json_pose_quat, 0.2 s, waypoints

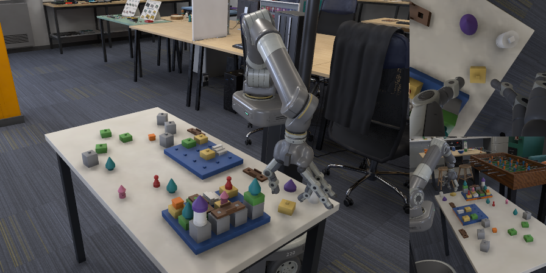R 283 615 70, 0 0 -100, -64 77 0, 57, tips 0 -41 176, 30 123 159, 0 39 178, -30 125 157. Base. Camera 854 1399 684, -32 -85 -42, -94 35 0
{"arm": {"position": [0.283, 0.615, 0.070], "rotation": [0.002, -0.341, 0.940, -0.002], "gripper": 0.057, "thumb": [0.000, -0.041, 0.176], "index": [0.030, 0.123, 0.159], "middle": [0.000, 0.039, 0.178], "ring": [-0.030, 0.125, 0.157]}, "base": [0.000, 0.000, 0.000]}

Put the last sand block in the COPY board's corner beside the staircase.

{"arm": {"position": [0.283, 0.615, 0.069], "rotation": [0.002, -0.340, 0.940, 0.000], "gripper": 0.058, "thumb": [0.000, -0.042, 0.176], "index": [0.030, 0.126, 0.156]}}
